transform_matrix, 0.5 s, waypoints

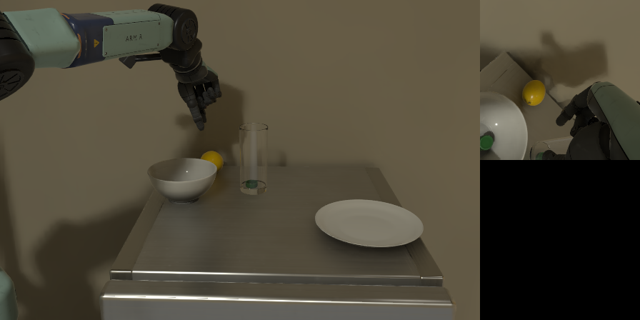R 118 514 174, 14 19 -97, -72 70 3, 21, tips 15 22 124, 15 72 126, 6 43 74, -10 40 66, -22 39 59. Camera 948 -120 449, -70 63 -33, 67 74 -1
matrix: -0.681 -0.718 0.144 0.118 -0.693 0.696 0.188 0.514 -0.235 0.028 -0.972 0.174; gripper: 0.021; thumb: 0.015 0.022 0.124; index: 0.015 0.072 0.126; middle: 0.006 0.043 0.074; ring: -0.010 0.040 0.066; little: -0.022 0.039 0.059

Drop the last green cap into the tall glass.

matrix: -0.514 -0.836 0.194 0.100 -0.770 0.549 0.325 0.475 -0.378 0.018 -0.926 0.122; middle: 0.006 0.044 0.075; little: -0.021 0.039 0.059
